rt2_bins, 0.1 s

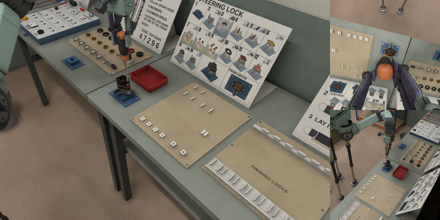R 662 -49 248, 0 0 -100, -11 99 0, 31. Base. Camera 154 -678 682, 55 49 -68, 66 -75 0

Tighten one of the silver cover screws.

0 128 128 128 128 129 83 208 128 128 128
